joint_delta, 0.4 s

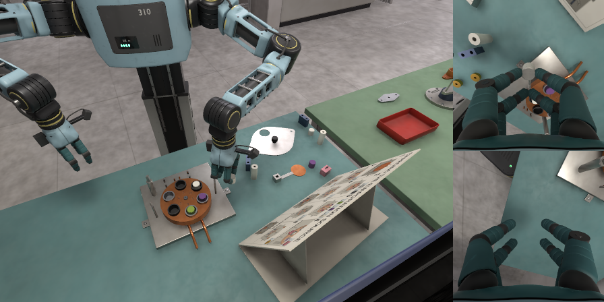R joints 109 51 -119 116 94 -72 19, 424 -194 1029, 0 0 -100, 74 67 0, 38, tips 18 -27 131, 19 27 131, -19 28 131, -19 -27 131. L joints 65 48 -74 95 -107 88 21, 494 226 974, 0 0 -100, 91 -42 0, 16, tips 19 16 130, 19 -16 131, -19 -6 128, -19 6 127. Torso joints 804. Base. Camera 955 197 1555, -69 5 -72, 11 99 -3

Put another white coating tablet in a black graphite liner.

R500501500501500500500501i500501500m500500500r500500500 L536273497337468530725485t500491497i500514494m500504498r500496498 B500500500
